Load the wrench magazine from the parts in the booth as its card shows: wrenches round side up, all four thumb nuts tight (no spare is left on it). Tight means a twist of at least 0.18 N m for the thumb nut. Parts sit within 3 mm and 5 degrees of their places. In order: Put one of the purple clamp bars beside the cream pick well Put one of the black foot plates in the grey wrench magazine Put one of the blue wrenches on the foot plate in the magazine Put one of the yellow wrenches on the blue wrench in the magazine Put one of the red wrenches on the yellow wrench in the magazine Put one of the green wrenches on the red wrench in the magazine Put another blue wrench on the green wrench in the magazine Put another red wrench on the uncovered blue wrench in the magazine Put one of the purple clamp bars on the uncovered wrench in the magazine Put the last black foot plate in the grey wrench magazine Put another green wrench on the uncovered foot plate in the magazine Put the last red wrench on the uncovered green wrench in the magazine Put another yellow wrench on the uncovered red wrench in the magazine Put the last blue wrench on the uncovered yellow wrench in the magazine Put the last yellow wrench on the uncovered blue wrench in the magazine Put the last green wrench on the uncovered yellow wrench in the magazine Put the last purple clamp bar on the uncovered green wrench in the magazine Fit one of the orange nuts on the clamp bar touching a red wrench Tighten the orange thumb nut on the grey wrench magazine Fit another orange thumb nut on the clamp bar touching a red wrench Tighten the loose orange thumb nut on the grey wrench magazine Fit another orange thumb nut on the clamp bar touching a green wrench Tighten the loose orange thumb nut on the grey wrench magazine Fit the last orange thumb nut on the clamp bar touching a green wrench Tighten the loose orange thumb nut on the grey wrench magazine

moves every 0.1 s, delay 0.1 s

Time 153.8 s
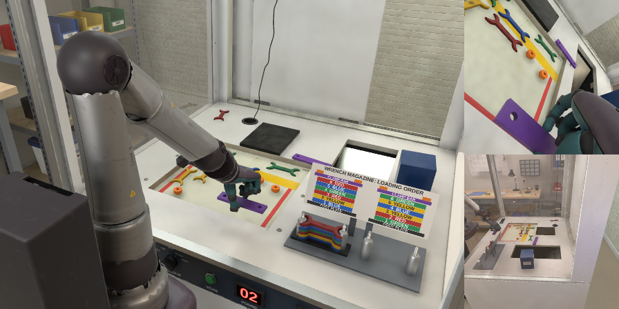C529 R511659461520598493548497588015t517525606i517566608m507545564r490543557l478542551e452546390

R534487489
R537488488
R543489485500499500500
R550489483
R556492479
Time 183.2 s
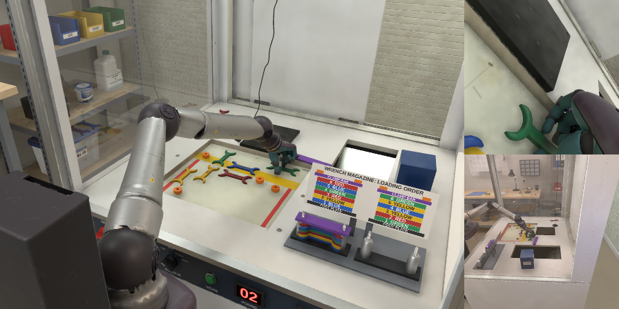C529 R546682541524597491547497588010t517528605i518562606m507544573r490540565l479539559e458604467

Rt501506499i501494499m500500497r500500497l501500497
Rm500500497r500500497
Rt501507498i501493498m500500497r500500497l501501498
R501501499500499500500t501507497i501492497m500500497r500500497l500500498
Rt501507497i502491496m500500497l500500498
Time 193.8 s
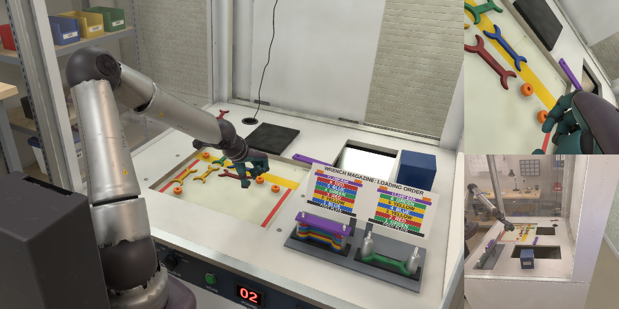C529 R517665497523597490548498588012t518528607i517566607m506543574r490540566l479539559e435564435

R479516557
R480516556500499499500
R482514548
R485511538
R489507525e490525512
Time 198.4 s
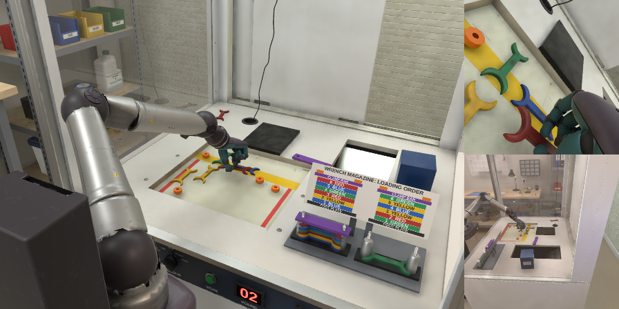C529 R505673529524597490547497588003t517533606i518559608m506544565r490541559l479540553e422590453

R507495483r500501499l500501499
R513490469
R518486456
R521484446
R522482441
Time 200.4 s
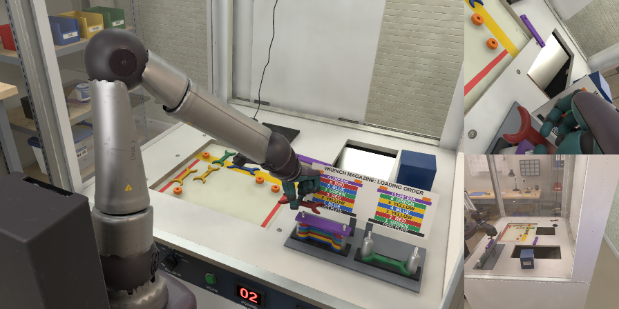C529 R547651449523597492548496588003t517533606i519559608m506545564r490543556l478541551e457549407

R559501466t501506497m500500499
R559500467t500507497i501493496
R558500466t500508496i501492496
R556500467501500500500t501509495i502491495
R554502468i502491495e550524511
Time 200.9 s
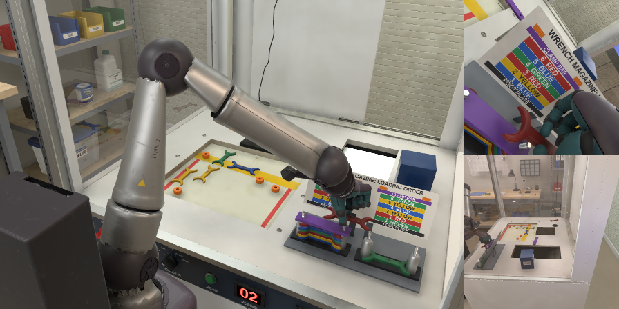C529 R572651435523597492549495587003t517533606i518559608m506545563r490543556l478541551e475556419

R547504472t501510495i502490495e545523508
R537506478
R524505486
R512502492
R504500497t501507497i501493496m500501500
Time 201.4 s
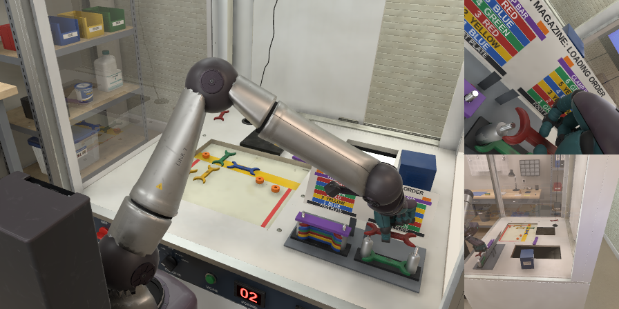C529 R592653424523597493549495587003t517534606i519558608m506545563r490543556l478541551e493565422

Rt500504498i500495497
hold
hold
Rm500499501
hold
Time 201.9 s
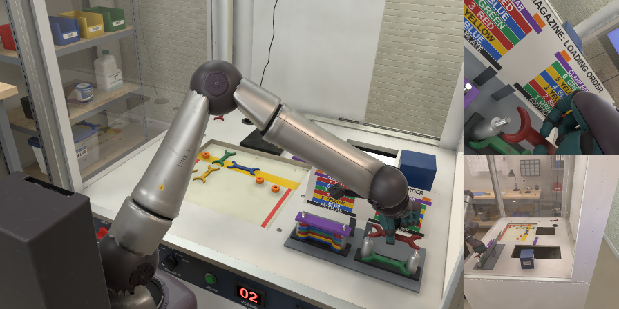C529 R593653423523597493549495587004t517533607i518558608m506545563r490543556l478541551e494565422

R498499500
R497499500
hold
hold
hold
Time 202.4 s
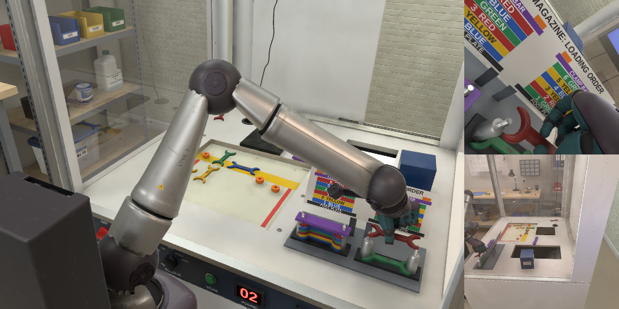C529 R592653423523597493549495587003t517533607i518558608m506544564r490543556l478541551e494565422

R500507501501500502500
R500514501501501504500
R500521501501501504500
R499524499
R499525498
R500524499
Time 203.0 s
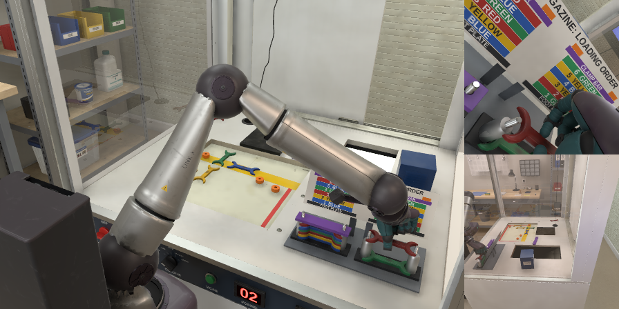C529 R592659424519598494550496587003t517533607i518558608m506544564r490543556l478541551e497568422

R500521500e510510505
R500519500
R499514500
R499511499
hold
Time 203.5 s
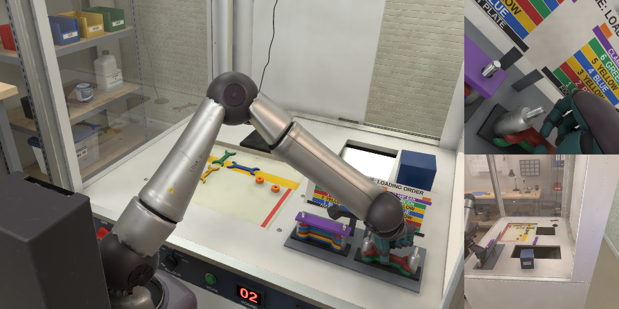C529 R593669424519598494550496587003t517533607i518558608m506544564r490543556l478541551e502571424

hold
R499500500
hold
hold
Rt500502499i500498499
Rt500500501i500499500
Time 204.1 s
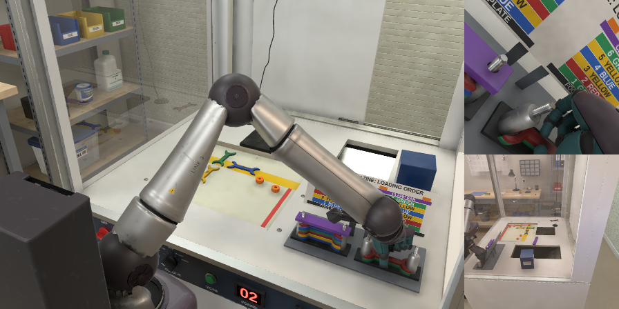C529 R593670424519598494550496587003t517533607i518558608m506544564r490543556l478541551e502572424

Rt500498500i500502500
R499498499t500495500i499504500
R498493496t500494500i499508500m500499503r500499502l500499501
R497484494t500497500i499506500m500499506r500499504l501497503
R495471492m500499507l500498505
R493461494500499500500t501501500m500500506r500499506l500499503
R486456501500496500500m500500504r500499505l500500502e474481494
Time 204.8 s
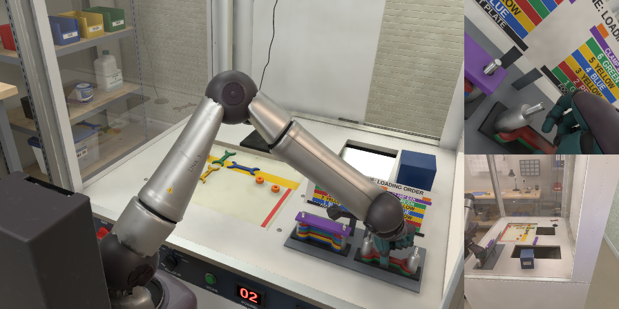C529 R592664422519598494550496587012t517528607i517566608m506543570r490541560l478539555e498568422

R476458510500493500500m500500503r500499505l501500502e468479495
R462472521500488500500r500500502
R451486528500485500500i500499500r500500501l501500502
R444497532500482500500l500500502
R442501534500481499500e465482490
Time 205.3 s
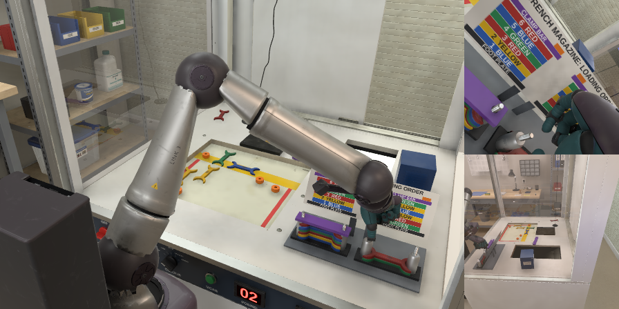C529 R580652428520598496539495592011t517528607i517566608m506543574r490540566l479539557e487560419

R441502534500481499500
R441503533499481500500l500500501
R441503533499481500500
R442503533500480500500
R442504534500480500500
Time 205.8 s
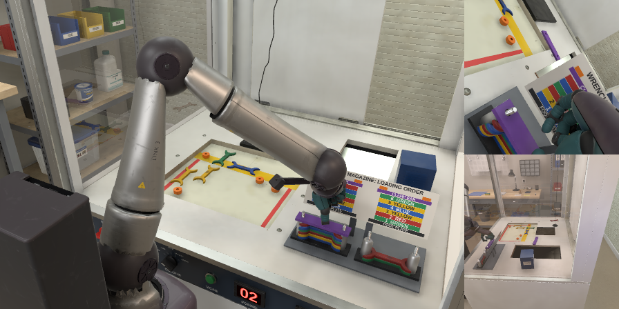C529 R555653443522598501511496599011t518529607i517566608m506543574r490540566l479539559e472553414

R444506535500480500500e480493489
R446507539500481500500e484496495
R449508542500481499500e488499502
R453510545501481499500
R457511548501481500500
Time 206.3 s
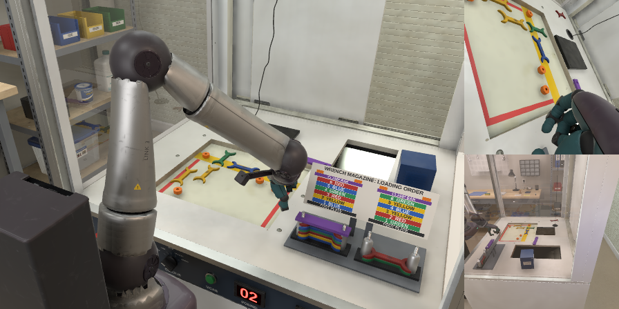C529 R532655460521597507482497598011t518529607i517566608m506543574r490540566l478539560e464550409

R461513551501481500500
R463514553500481500500
R464515553501481499500
R464514552501481499500
R464513552501481499500e499516532
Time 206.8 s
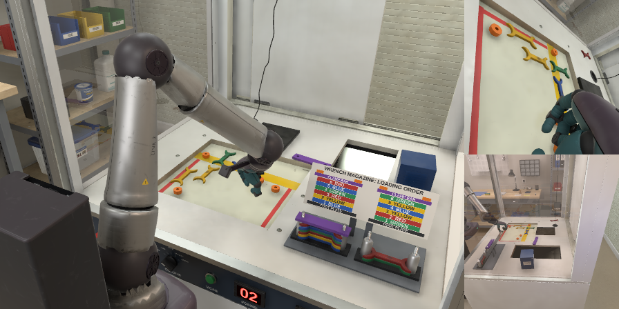C529 R514661483519597513455497589011t518529607i517566608m506543574r490540566l478539560e464553419

R464513552501481500500e498518534
R464514553501481500500e498521535
R463515552501481500500e500523535
R464515552501481500500e500524535
R465514551501481499500e499526535
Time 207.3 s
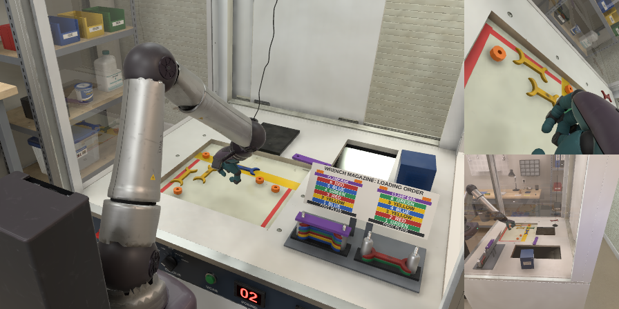C529 R499667507515597519431497572011t518529607i517566608m506543574r490540566l478539560e463561433

R467512550501481499500e499527533
R469510548502483500500e499528531
R474508540502486500500
R480506529501490500500
R488503517
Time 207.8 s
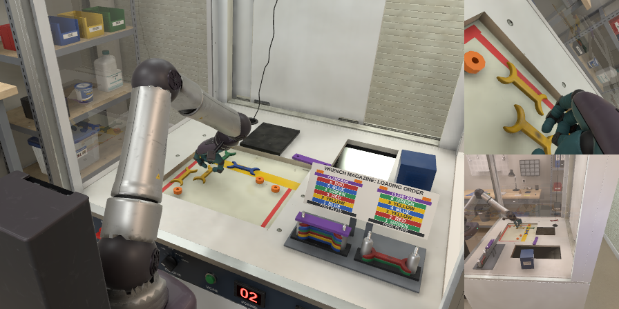C529 R485673529510597523414497552011t518529607i517566608m506543574r490540566l478539560e463573447

hold
R499500501
hold
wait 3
R502499498
hold
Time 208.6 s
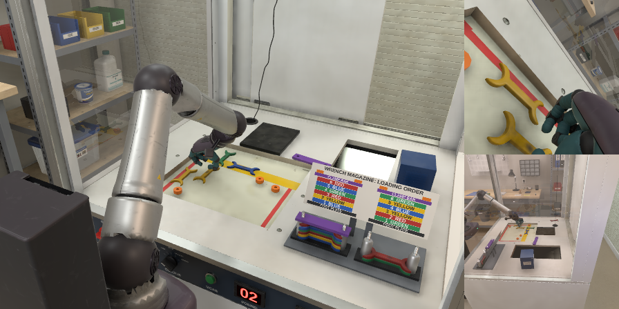C529 R482674533510597524412497547011t518529607i517566608m506543574r490540566l478539560e463575450

R502499498
hold
hold
hold
R500504498
R500509498
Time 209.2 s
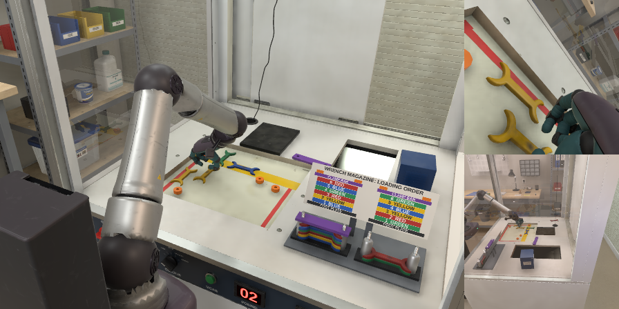C529 R482674533510597524412497547011t518529607i517566608m506543574r490540566l478539560e463575450

R500515498
R500517499
R501516499
R501513499
R501507498
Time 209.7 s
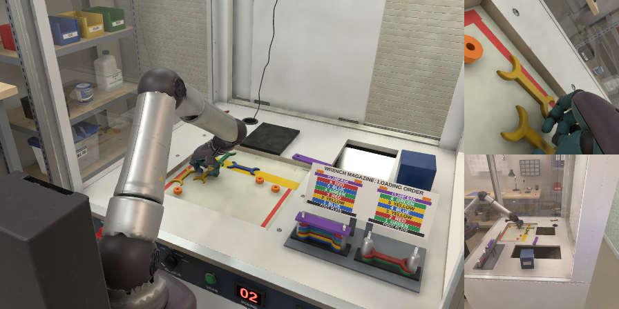C529 R482681533510597524412497547011t518529607i517566608m506543574r490540566l479539560e464578452

R501503498
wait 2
Rt500504500i500495500
hold
Rt500504500
R501502498500499500500i500495500
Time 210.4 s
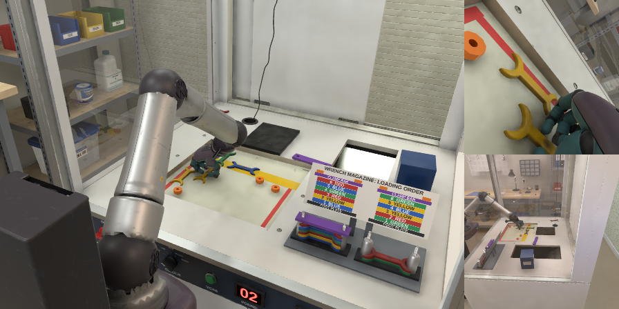C529 R482681533509597524412497547006t517531606i518562607m506543574r490540566l478539560e465579452

Rt500502500
R501502498500500500500t500498500i500496500
R501500498t501500499i500498499
R501497498t501505498i501496498m500500497r500500497l501501498
R501492498t501509496i501494496
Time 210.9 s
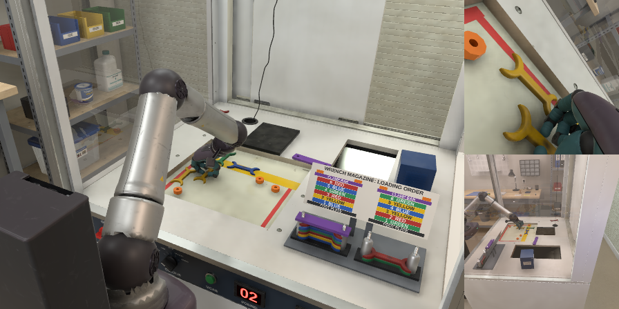C529 R482682533509597524412497547004t517532606i518558607m506543574r490540566l478539560e465579452

R500485498m500500497r500500497l501500497
R500478498t501506498i501494498m500500497r500500497l500500497e494492494
R500475499t500503499i500496499m500500497e493491493
R500481499i501496499m500500497r500500497l500500498
Rt500504498m500500497r500500497l500501498
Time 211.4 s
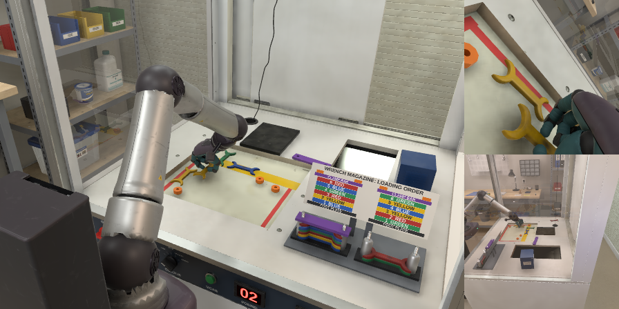C529 R482676533510597524412497547003t518533606i518559608m506543569r490540561l479540555e463576450

Rm500500497l500501498
hold
Rm500501498r500501499l500501498
hold
R504498494500501500500
R510495485500504500500m500501499r499501499
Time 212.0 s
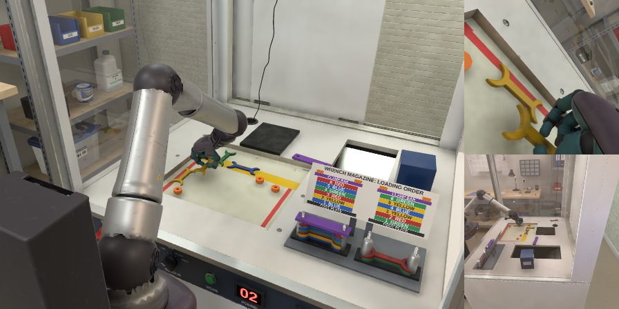C529 R482673533509597524412497547003t518533606i519559608m506544564r490541558l478541552e463575449

R519491472500509500500
R526487459500513501500
R531484450500516501500e501472469
R534483445500518501500i500495498r500501500e499472465
R535482444500519500500t501505498i501494497r500501499e498473464
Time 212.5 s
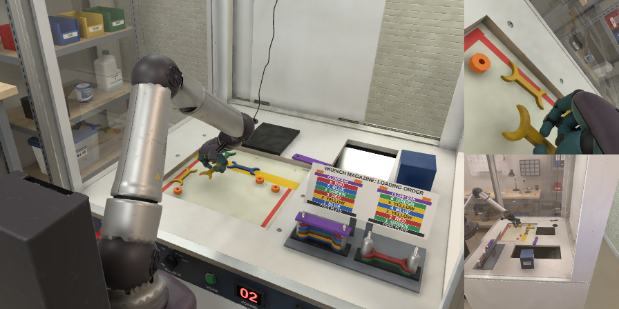C529 R490669520512597523419496559004t518533606i519559608m506545563r490542557l478541552e464567441

R535482444500520500500t501506497e499475463
R536482445500520500500t500507496i501493496e499478464
R536482447499519501500t500508496i501492496m500500499
R536482448499519501500t501509495i502491495
R536483448500519500500i502491495
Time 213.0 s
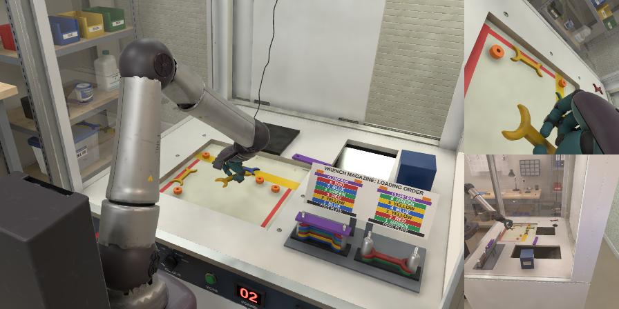C529 R505662497518597519440496580004t517533606i518558608m506545563r490543556l478541551e463556425

R535483446500520500500
R535483445500520500500
R536484445499519501500t501508496i501492495l500501499
R540485447499519500500t500509496i501491495
R545488449500519500500e501496487
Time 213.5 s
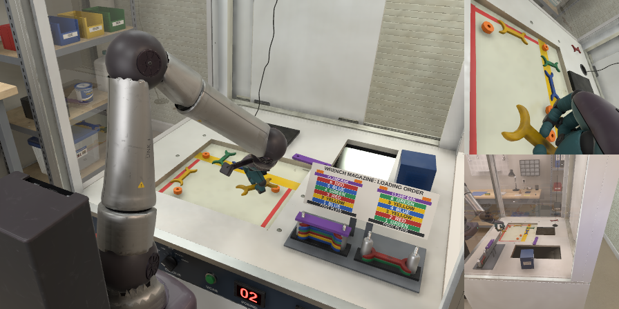C529 R521655473522597513465495594003t518533606i519558608m506545563r490543556l478542551e462550410

R548490452500520500500t500508496i501493496e504499496
R551493456500520500500t500505497i501495497
R554496460500519500500t501504498i501496498
R557499463500519500500m500500501l501499501
R559501465500519500500
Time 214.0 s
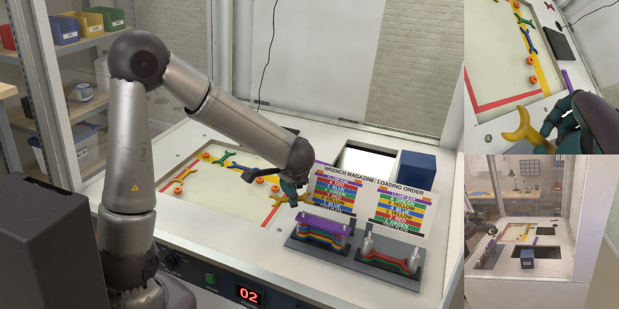C529 R542651453524597506494495600004t517533607i518558608m506545563r490543556l478542551e465550408

R560501467500520500500
R560500468500520500500e531516522
R560499468500520500500i501495497e532518521
R560500468500519500500t500504498i501496498e534519519
R558501468500519500500i501495497m500500499e535520515
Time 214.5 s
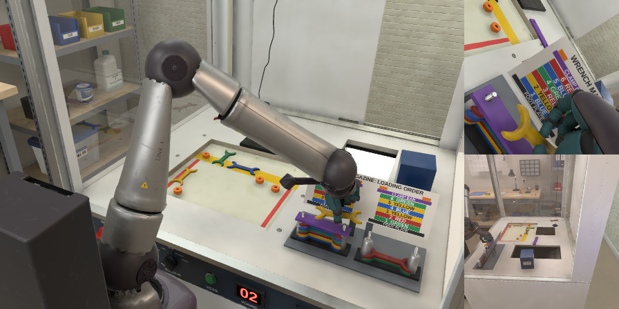C529 R571651437524597499526495596004t518533607i519558608m506545563r490543556l478541551e481557419

R555503470501518499500t500506497i501494497e535521512
R547505474500515499500i501493496
R537506479500510499500t500508496
R524505486500506499500i501492495
R512503492i501493496l500501500
